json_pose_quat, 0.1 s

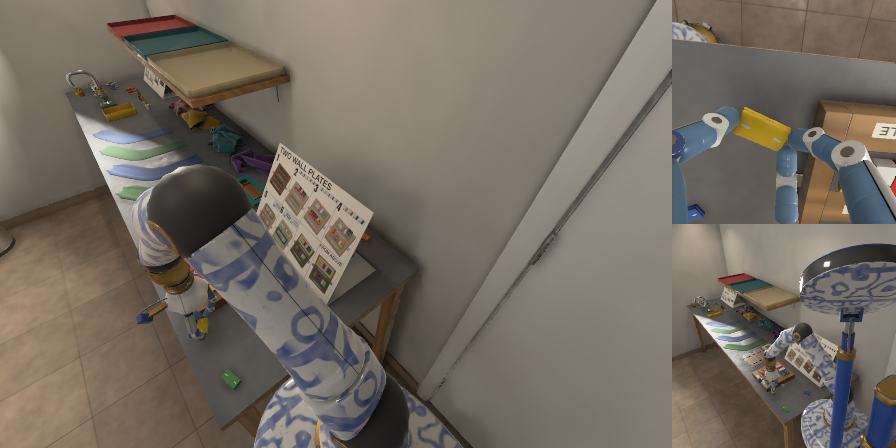R 495 133 58, 1 0 -100, 92 -40 1, 32, tips 0 -50 147, 9 7 148, -8 7 147. Base. Head -39 45. Camera 4 100 743, 55 -44 -70, -63 -78 0
{"arm": {"position": [0.495, 0.133, 0.058], "rotation": [0.003, 0.836, 0.548, 0.004], "gripper": 0.032, "thumb": [0.000, -0.050, 0.147], "index": [0.009, 0.007, 0.148], "middle": [-0.008, 0.007, 0.147]}, "base": [0.000, 0.000, 0.000], "head": [-0.677, 0.782]}

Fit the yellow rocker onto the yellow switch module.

{"arm": {"position": [0.506, 0.124, 0.066], "rotation": [0.007, 0.877, 0.480, 0.005], "gripper": 0.029, "thumb": [0.000, -0.046, 0.147], "index": [0.010, 0.006, 0.147], "middle": [-0.009, 0.005, 0.147]}}
